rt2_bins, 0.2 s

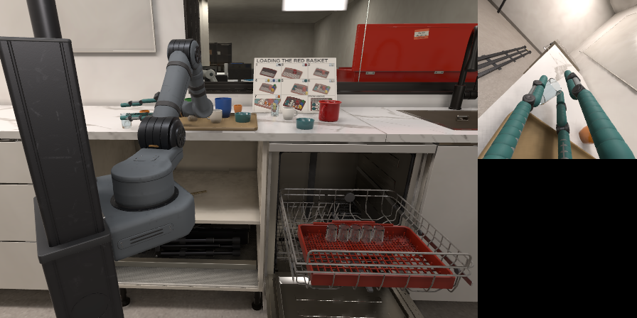R 172 533 764, -79 61 -7, -6 4 100, 43. Base. Camera -113 -624 958, 55 77 -33, 81 -58 0

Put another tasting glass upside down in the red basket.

0 131 125 141 128 128 128 247 128 128 128
